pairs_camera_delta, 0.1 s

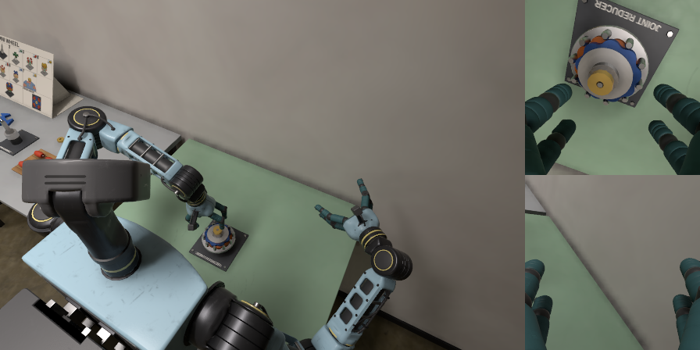R 216 68 863, -30 -57 76, 85 -53 -6, 112, tips 19 -66 131, 19 66 131, -19 66 131, -19 -66 131. L -168 145 1015, 15 58 80, -98 -3 20, 69, tips 19 43 131, 19 -42 131, -19 -43 131, -19 42 131. Base. Camera 997, 3 -67 -75

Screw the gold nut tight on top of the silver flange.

R: position x=+0 y=+0 z=+0 rotation rx=+0.0 ry=+0.1 rz=+0.0 thumb thumb_x=+0 thumb_y=+0 thumb_z=+0 index index_x=+0 index_y=+0 index_z=+0 middle middle_x=+0 middle_y=+0 middle_z=+0 ring ring_x=+0 ring_y=+0 ring_z=+0 | L: position x=-17 y=-27 z=+11 rotation rx=+0.8 ry=-5.2 rz=-10.7 grip=+1 thumb thumb_x=+0 thumb_y=+0 thumb_z=+0 index index_x=+0 index_y=-1 index_z=+0 middle middle_x=+0 middle_y=-1 middle_z=+0 ring ring_x=+0 ring_y=+1 ring_z=+0
